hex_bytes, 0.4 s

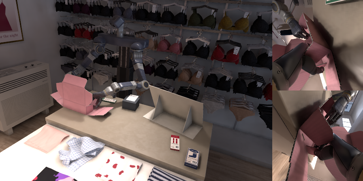R -512 771 1428, -33 59 -74, 91 0 -41, 0, tips 15 38 124, 26 50 125, 4 49 123, -10 43 56, -22 42 51. L -298 781 1364, -35 59 -73, 90 0 -44, 57, tips 15 -11 124, 21 -83 126, 4 -83 125, -12 -84 122, -28 -86 110. Base. Camera 820, 3 41 91, 100 -7 0

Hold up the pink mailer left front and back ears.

8017FC800800800800FFF80E8057F67FD7F37F380080080080080080080080080078B8089117FE822800687800800800800800800800800800800800800800800800800800800
